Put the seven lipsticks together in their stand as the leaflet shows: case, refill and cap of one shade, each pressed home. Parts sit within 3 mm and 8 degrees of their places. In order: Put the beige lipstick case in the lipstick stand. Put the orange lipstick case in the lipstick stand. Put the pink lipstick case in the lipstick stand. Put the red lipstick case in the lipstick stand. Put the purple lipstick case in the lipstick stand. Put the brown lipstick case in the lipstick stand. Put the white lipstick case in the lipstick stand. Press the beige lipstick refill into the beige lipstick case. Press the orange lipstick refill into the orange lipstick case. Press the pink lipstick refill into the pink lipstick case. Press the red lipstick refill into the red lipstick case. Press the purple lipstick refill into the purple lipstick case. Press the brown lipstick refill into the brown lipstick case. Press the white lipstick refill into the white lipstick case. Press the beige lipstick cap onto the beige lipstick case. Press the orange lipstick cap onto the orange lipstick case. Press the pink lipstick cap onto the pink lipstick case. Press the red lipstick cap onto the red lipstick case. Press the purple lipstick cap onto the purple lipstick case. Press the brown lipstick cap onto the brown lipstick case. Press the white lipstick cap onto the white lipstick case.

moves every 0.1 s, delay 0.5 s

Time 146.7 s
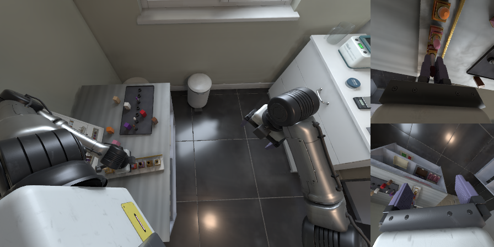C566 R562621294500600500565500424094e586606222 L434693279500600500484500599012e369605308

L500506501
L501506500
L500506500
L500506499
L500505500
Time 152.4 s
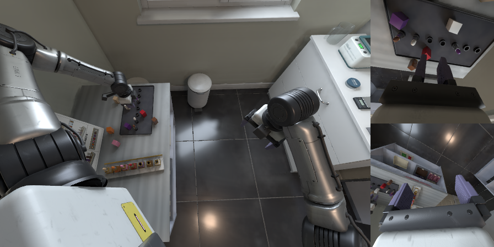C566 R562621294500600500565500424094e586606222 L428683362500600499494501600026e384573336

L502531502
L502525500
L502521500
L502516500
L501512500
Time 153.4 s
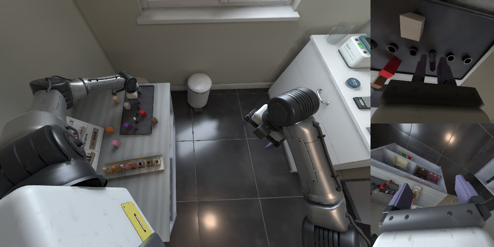C566 R562621294500600500565500424094e586606222 L427705380500600500496500600026e389610326

hold
hold
hold
hold
hold
hold
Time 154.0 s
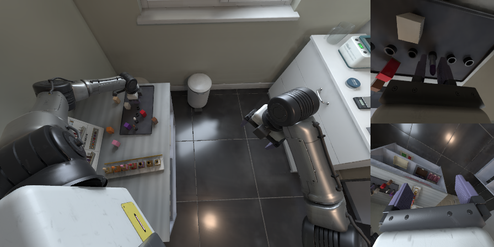C566 R562621294500600500565500424094e586606222 L427706380500600500496500600026e390612325

L500499500500500500496
hold
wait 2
L500495501
L500489501
L499478501
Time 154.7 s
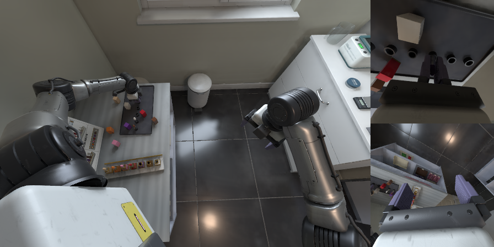C566 R562621294500600500565500424094e586606222 L427706380500600500496500600012e389612325

L498469500
L499462494
L501462485
L504472471499499500500
L507484460
L510494453499498500500
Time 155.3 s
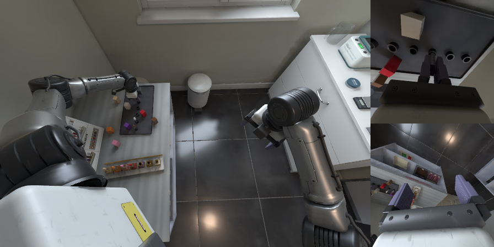C566 R562621294500600500565500424094e586606222 L427701381500600500496500600012e387608326

L510499451
L509501451499498500500
L508500452
L508500452500498500500
L508501452500498500500
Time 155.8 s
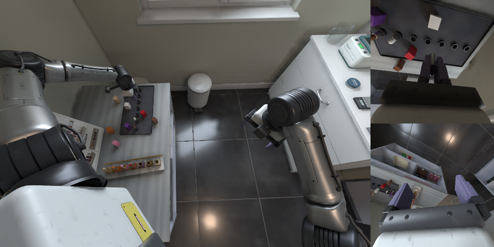C566 R562621294500600500565500424094e586606222 L428686370500600501495499600012e381586331

L509502451
L510501452499498500500
L510499453e488521485
L508499453500498500500
L507499453
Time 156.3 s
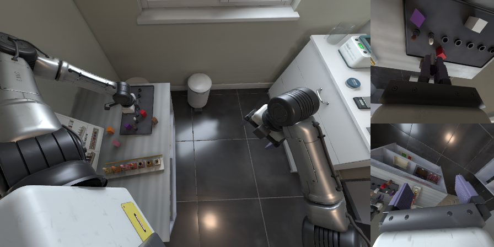C566 R562621294500600500565500424094e586606222 L433685346500600500492500600012e382577333

L507499452500498499500
L507499452
L508499452500498500500
L508499455
L509500459500499500500
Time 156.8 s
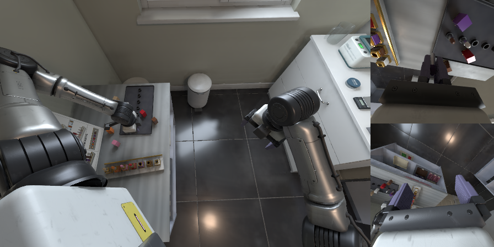C566 R562621294500600500565500424094e586606222 L438685321499600500489500599012e377585327

L507502464500499500500
L506504468499498500500
L504506476
L503509484
L501510492
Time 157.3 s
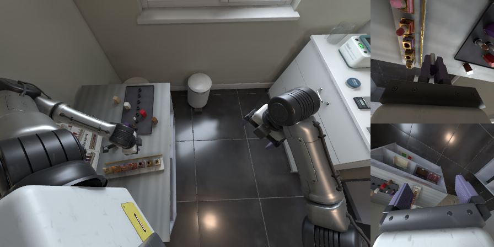C566 R562621294500600500565500424094e586606222 L442685296500600500486500599012e371601313

L500509497
L499506500
L499504501
hold
hold
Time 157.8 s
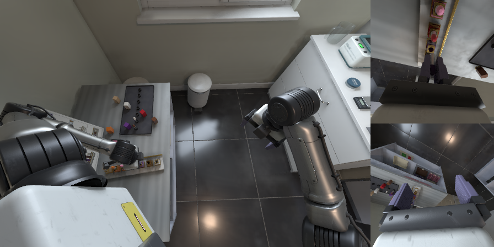C566 R562621294500600500565500424094e586606222 L444687282500600500484500599012e370613301

hold
L501501501
L501502501
L501503500
L500504500
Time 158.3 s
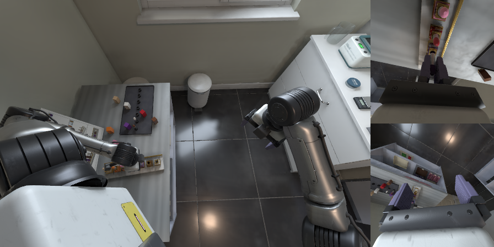C566 R562621294500600500565500424094e586606222 L444690281500600499484501599012e370615300

L501504500501500500500
L501504501
L501505500
L500506500
L500506499
L500506499
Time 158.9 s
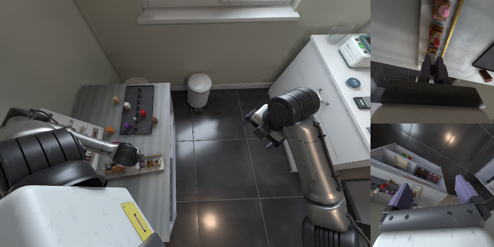C566 R562621294500600500565500424094e586606222 L445692281500600500484500599012e370616299

L500506499
L501505500
L501505500
L500506500
L500506500
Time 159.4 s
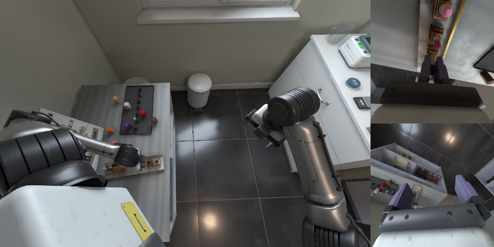C566 R562621294500600500565500424094e586606222 L445694281500600500484500599012e371617298

L500505500
L500503500
L500503500
L500504500
L500500500
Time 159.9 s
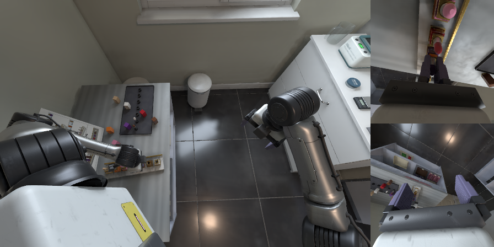C566 R562621294500600500565500424094e586606222 L445697281500600500484500599012e371619297

hold
hold
hold
hold
hold
L501499500
